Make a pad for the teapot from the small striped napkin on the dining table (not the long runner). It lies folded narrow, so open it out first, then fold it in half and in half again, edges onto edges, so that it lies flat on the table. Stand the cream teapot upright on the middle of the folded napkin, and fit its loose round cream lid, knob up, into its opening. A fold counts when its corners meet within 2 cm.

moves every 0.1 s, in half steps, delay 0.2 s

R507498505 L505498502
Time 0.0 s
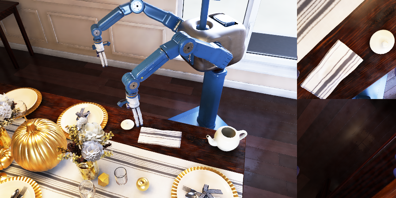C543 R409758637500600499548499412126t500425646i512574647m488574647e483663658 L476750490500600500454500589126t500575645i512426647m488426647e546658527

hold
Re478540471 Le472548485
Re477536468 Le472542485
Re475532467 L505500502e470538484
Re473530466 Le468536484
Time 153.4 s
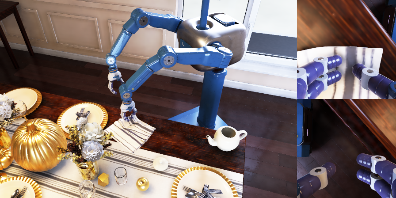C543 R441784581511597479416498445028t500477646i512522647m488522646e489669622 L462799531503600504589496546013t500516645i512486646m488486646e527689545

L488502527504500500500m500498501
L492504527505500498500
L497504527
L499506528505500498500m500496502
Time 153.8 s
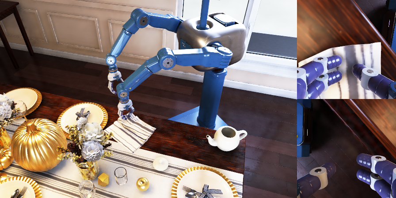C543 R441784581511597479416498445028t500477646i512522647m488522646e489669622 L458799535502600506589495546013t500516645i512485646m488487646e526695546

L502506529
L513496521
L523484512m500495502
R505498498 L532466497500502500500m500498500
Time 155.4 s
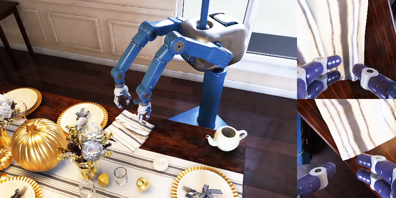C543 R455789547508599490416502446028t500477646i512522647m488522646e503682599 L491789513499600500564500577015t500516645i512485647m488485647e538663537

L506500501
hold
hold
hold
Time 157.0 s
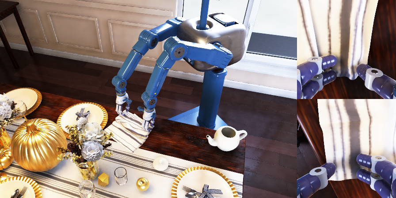C543 R455799543506599491439496421028t500476646i512522647m488522646e502692597 L496799511499600499558502581027t500522645i512479647m488479647e537669532

hold
Lt500501501
Lm500499500
hold
Rt500505500i500495500m500495500 Lt500496501i500505500m500505500
Lt500496500m500505500
R510502502497498501500i500495500 Lt500495500i500505500m500505500
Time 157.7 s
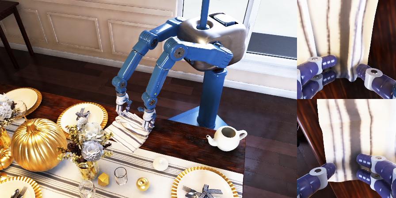C543 R455799543506599491439497421027t500477646i512521647m488521646e502693597 L497799511499600499558502581025t500521645i512479647m488479647e537669532

Rt500505500i500494500m500495500 Lt500495500i500505500m500505500
R508502501t500505500i500495500m500495500 Lt500495500i500505500m500505500
R506502501497500501500t500505500i500494500m500495500 Lt500496500i500505500m500505500
Rt500505500i500494500m500495500 Lt500496500i500505500m500505500
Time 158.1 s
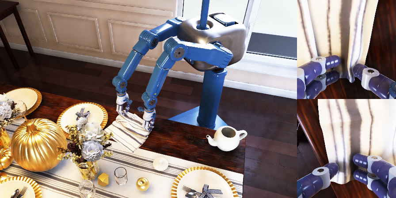C543 R455799544505599491439496421017t500482645i512515647m488516647e502692597 L497799511499600499558502581015t500516645i512485647m488485647e537669532

Rt500505500i500494500m500495500 Lt500496500i500505500m500505500
Ri500494500m500495500 Lt500496500i500505500m500505500
Rt500505500i500494500m500495500 Lt500496501i500505500m500505500
Rt500504500i500494499m500495500 Lt500496501i500505500m500505500
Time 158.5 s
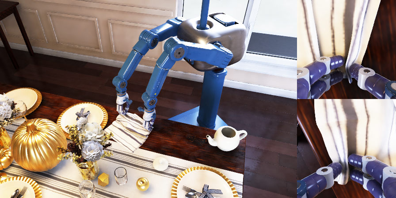C543 R455799543505599490439495421005t500487645i512509647m488510646e502692597 L496799511499600499558502581004t500511645i512490647m488490647e537669532

R510502502498500499500t500504500i500494499m500495500 Lt500496500i500505500m500505500
Rt500505500m500495500 Lt500495500i500506500m500505500
Rt500505500m500495500 Lt500499500m500506500
Rt500505500i500497500m500495500 Lt500494498i500505498m500505498
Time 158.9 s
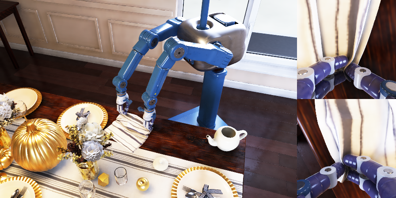C543 R455799543504599490439495421000t500491646i512503647m488505647e502691597 L496799511499600499558502581000t500508646i512495648m488494647e537669532

Rt500504498i500496498m500497498 Lt500488494i500510495m500510495
Rt500510495i500491496m500492496 Lt500483492i500513494m500512494
Rt500515492i500487494m500489494
Ri500487494m500488495
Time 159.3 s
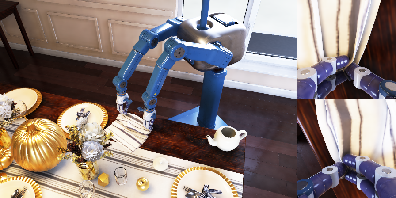C543 R455799543504599490439495421000t500492646i512503647m488504646e502691597 L496799511499600499558502581000t500507646i512495648m488495647e537669532

Rt500515493
hold
hold
hold
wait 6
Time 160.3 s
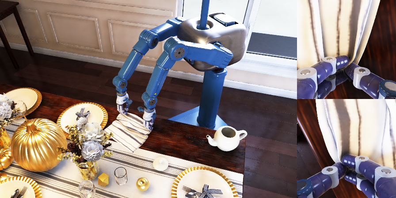C543 R455799543504599490439495421000t500492646i512502647m488503647e502691597 L496799511499600499558502581000t500507646i512495648m488495647e537669532

hold
hold
hold
hold
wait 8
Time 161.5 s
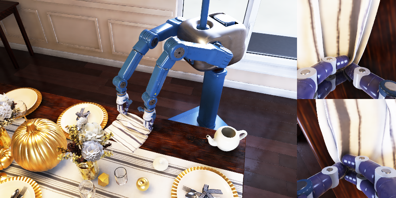C543 R455799543504599490439495421000t500492646i512502647m488503647e502691597 L496799511499600499558502581000t500507646i512495648m488495647e537669532

hold
hold
hold
hold
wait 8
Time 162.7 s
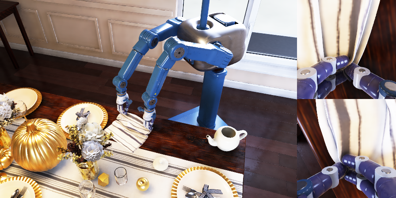C543 R455799543504599490439495421000t500492646i512502647m488503647e502691597 L496799511499600499558502581000t500507646i512495648m488495647e537669532

hold
hold
hold
hold
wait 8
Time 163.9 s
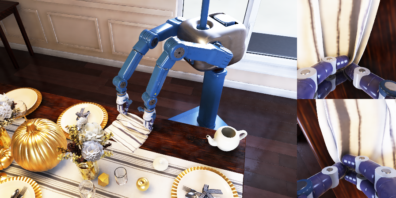C543 R455799543504599490439495421000t500492646i512502647m488503647e502691597 L496799511499600499558502581000t500507646i512495648m488495647e537669532

hold
hold
hold
hold
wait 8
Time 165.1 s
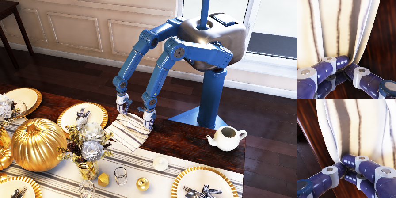C543 R455799543504599490439495421000t500492646i512502647m488503647e502691597 L496799511499600499558502581000t500507646i512495648m488495647e537669532

hold
hold
hold
hold
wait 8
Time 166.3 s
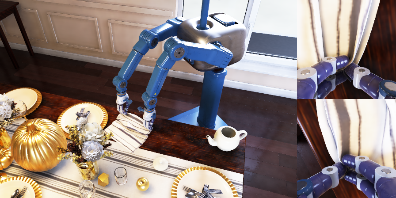C543 R455799543504599490439495421000t500492646i512502647m488503647e502691597 L496799511499600499558502581000t500507646i512495648m488495647e537669532

hold
hold
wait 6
R507478503493498495500 L501480503504502502500
R507454503490498493500 L503454503508504501500
